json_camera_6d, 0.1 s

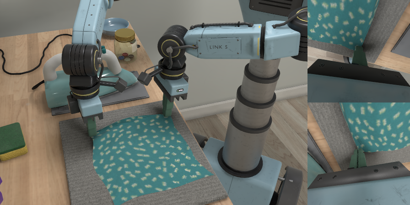R -161 72 849, 0 80 60, 38 56 -74, 1. L 37 25 909, -6 81 58, -38 -56 74, 0. Camera 618, 0 -78 -63
{"right": {"position": [-0.161, 0.072, 0.849], "rotation": [0.927, -0.226, 0.301, 0.376, 0.558, -0.739], "gripper": 0.001}, "left": {"position": [0.037, 0.025, 0.909], "rotation": [-0.922, 0.176, -0.344, -0.381, -0.560, 0.736], "gripper": 0.000}}

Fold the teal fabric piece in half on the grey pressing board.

{"right": {"position": [-0.160, 0.075, 0.850], "rotation": [0.926, -0.228, 0.301, 0.377, 0.556, -0.740], "gripper": 0.000}, "left": {"position": [0.037, 0.025, 0.907], "rotation": [-0.922, 0.178, -0.342, -0.381, -0.558, 0.737], "gripper": 0.000}}
